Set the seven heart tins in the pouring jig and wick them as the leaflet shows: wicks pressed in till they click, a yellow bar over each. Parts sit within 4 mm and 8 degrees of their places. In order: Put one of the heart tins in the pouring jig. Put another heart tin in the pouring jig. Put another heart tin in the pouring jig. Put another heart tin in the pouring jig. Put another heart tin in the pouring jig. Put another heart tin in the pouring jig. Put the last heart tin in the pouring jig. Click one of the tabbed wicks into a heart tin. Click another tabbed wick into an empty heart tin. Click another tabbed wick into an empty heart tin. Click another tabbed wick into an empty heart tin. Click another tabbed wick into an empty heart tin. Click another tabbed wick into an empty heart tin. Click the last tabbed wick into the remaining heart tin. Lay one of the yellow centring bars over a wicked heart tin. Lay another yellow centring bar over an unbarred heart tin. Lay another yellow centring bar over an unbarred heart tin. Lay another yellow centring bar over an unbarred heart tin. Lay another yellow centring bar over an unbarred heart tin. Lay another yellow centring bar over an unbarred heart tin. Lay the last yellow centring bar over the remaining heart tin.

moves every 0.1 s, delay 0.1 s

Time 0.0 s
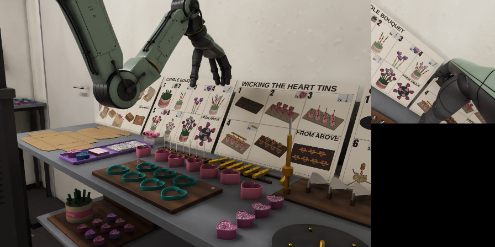C511 R518518533501600502572498569115t519487648i527625649m505626650r484626645e453519464

hold
B497500500
B488500500
B476500500
B464500500
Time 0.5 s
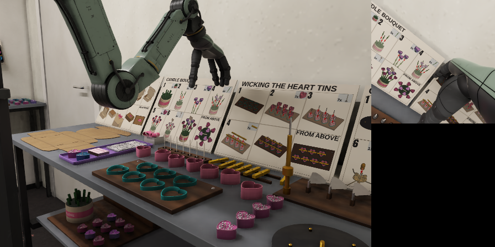C511 R516518531500600502572499569115t519487648i527625649m505626650r484626645e451519463

B456500500
B449500500
B446500499
B445500499
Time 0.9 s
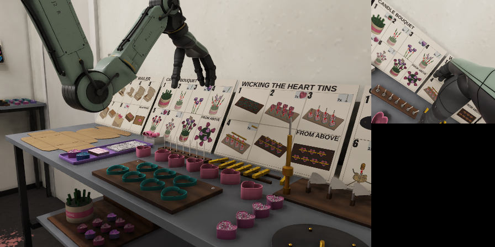C511 R501518516501600502572498569115t519487648i527625649m505626650r484626645e438519450

B447500500
B452500500
B460500500
B469500500
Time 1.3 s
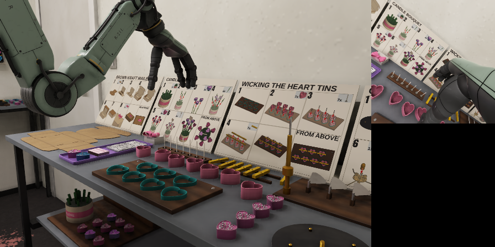C511 R485517500501600502572498569115t519487648i527625649m505626650r484626645e422519434

B480500500
B491500500
hold
hold
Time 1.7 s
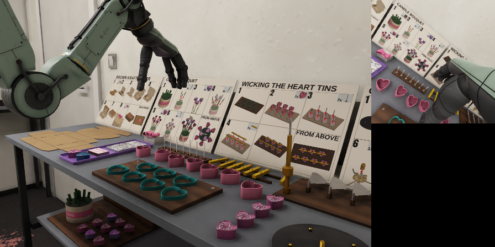C511 R480517495501600502572498569115t519487648i527625649m505626650r484626645e415519427

hold
hold
hold
R500502500
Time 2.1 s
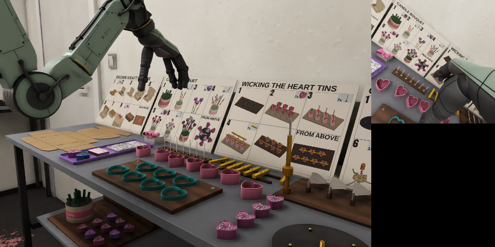C511 R480518495501600502572498569115t519487648i527625649m505626650r484626645e415519427

R501508501e500507500
R500515500e501515500
R500521500e500521500
R500525500e498522498
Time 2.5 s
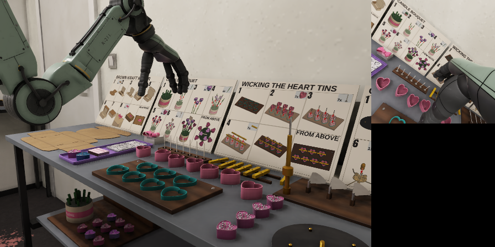C511 R480522496501600502572498569115t519487648i527625649m505626650r484626645e414522427

R500524500e498521498
R500521500e499520499
R500519500e500520500
R500520500e500520500
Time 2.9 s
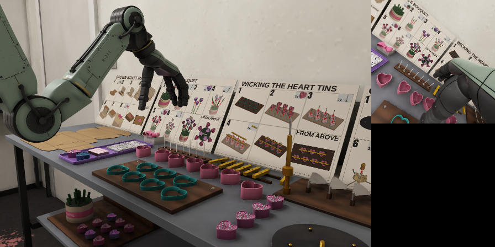C511 R480533496501600502572498569115t519487648i527625649m505626650r484626645e414531426

R500520500e500520500
R500519500e500520500
R500518500e500520500
R500516500e502519502
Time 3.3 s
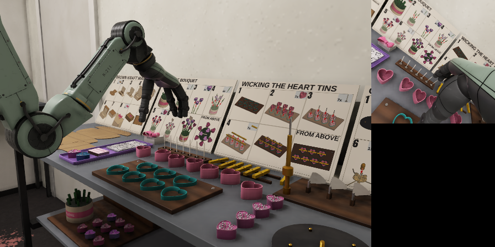C511 R480541496501600502572498569115t519487648i527625649m505626650r484626645e414540426

R500510500e503516503
hold
hold
hold
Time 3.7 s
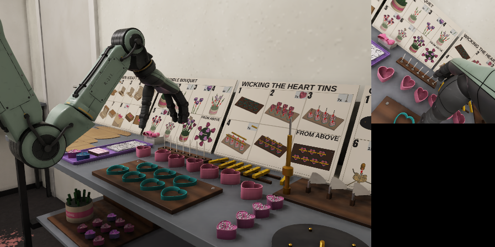C511 R480545496501600502572498569115t519487648i527625649m505626650r484626645e415547427

hold
hold
R500501500
Ri498500500m500485500r500494501
Ri495500500m500453488r500468498
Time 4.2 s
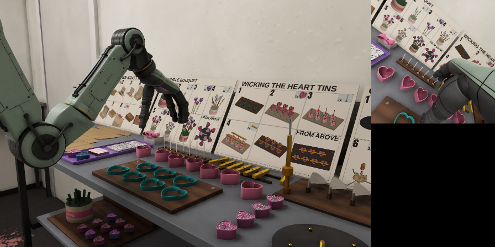C511 R480545496501600502572498569115t519487648i527625649m505625650r484626645e415546427

Ri493500499m502433460r501430472
Rm503446443r503431442
Rm503474454r506461442
Rr503490465
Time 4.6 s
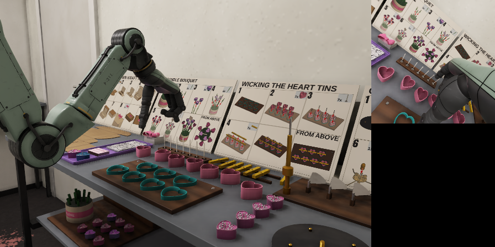C511 R480545496501600502573498569084t519487647i520625648m507555603r487551605e415546427

Rm500499493r499498490
Rr500499494
Rm500500499
hold
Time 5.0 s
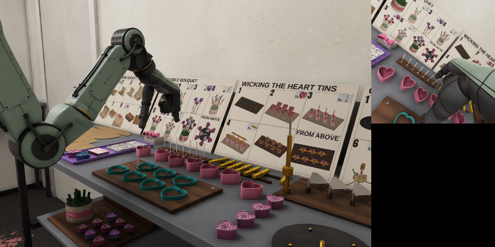C511 R480545496501600502572498569083t519487647i520625648m508553590r487548582e415546427

hold
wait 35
R504500496500498500500t500503501i499490502
R509501491500496500500t500506501i499487502
R514503485500495500500t500509501i500485501
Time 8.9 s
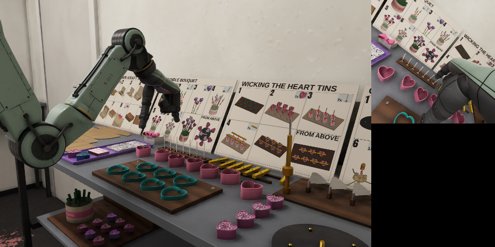C511 R481545495501600502572498570081t520487648i520623649m508553590r487548580e415546427

R517505482500493500500t500511500i500488500
R521507478500491500500t500511500i500490500
R525508475500490500500t500511500i500495500
R527507473500489500500t500510500i500495500
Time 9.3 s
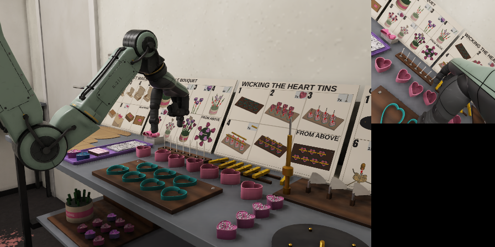C511 R488547487501600502564498577060t520500649i519605650m508553590r487548580e418546423

R528507472500489500500t500501500i500499500
R529506473500489500500t500509500i501488500m500500498r500500498
R528506475500489500500t500501500i500499500m500499500r499500500
R527505475500489500500t500504500i500499500m500500501
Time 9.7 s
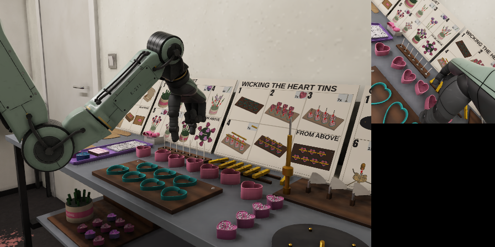C511 R500550476500600502549498587050t520508649i520600650m508553589r487548580e426545418

R526506474500489500500t500502500m500500501r500500501
R527505474500488500500i500501500
R528504474500488500500
R528504473499489499500
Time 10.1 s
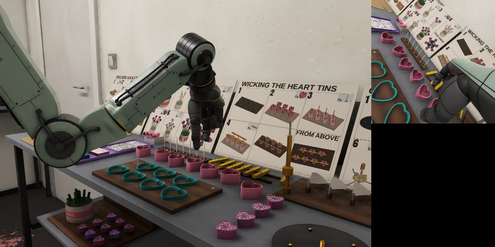C511 R512553465499600503533498594044t520512649i520599650m508552590r487548580e435541415

R527504472499489499500
R525506474500488500500
R523508477500487500500
R522511480500490500500
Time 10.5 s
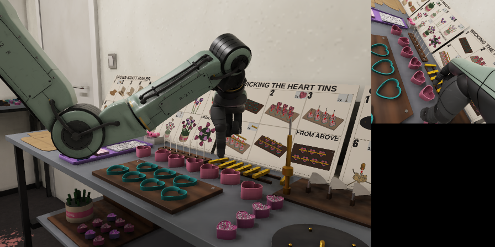C511 R524555453499600502515498599044t520513649i520599650m508553590r487548580e447534410

R522513482500494500500
R520514486
R518514490499500499500
R514514493
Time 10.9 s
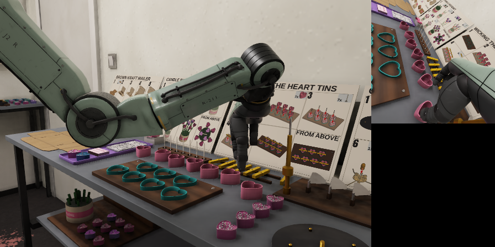C511 R533561445498600503504497600044t520513649i520599650m508553590r487548580e455528407

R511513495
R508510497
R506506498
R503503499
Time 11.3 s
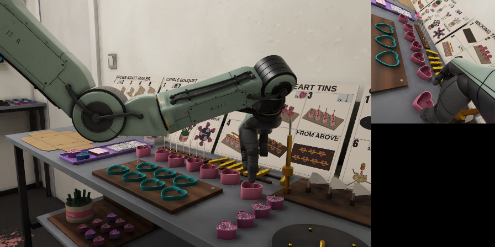C511 R538567443498600502505498600044t520513649i520599650m508553590r487548580e458526406

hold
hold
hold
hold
